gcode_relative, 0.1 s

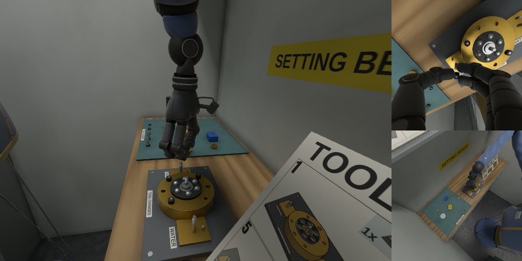R 594 -267 88, 0 1 -100, -83 -56 -1, 4, tips 0 -15 159, 15 9 159, -15 14 161. Camera 394 -649 328, 49 79 -37, 86 -51 5

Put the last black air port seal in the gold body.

G91 G1 X-1.1 Y-23.1 Z1.5 A0.0 B-0.2 C1.6 S0.5
